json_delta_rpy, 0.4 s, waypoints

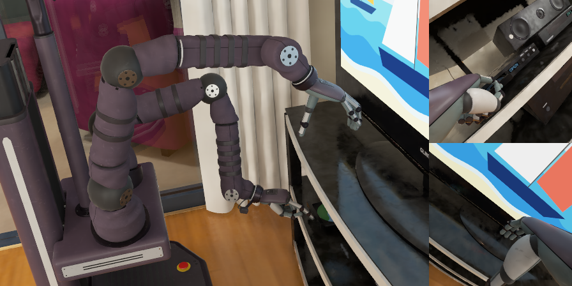R 628 -253 861, 0 0 -100, 100 0 0, 114, tips 15 -24 137, 21 109 141, 4 109 141, -13 110 136, -28 111 118. L 620 71 338, 44 -16 -88, -83 30 -47, 0, tips 34 -88 105, 30 -116 141, 5 -31 67, -9 -29 61, -22 -31 56. Camera 179 -1461 1534, 12 87 -47, 97 -19 -12

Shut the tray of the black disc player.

{"right": {"position": {"x": 0.3, "y": 0.5, "z": 0.0}}, "left": {"position": {"x": 59.2, "y": 0.9, "z": 0.6}, "rotation": {"roll": 0.1, "pitch": 0.1, "yaw": 0.2}, "thumb": {"thumb_x": 0.5, "thumb_y": 0.0, "thumb_z": 0.5}, "index": {"index_x": -0.9, "index_y": -4.2, "index_z": -2.1}, "middle": {"middle_x": 0.0, "middle_y": 0.0, "middle_z": -0.1}, "ring": {"ring_x": 0.1, "ring_y": 0.1, "ring_z": 0.7}, "little": {"little_x": 0.0, "little_y": 0.0, "little_z": -0.1}}}
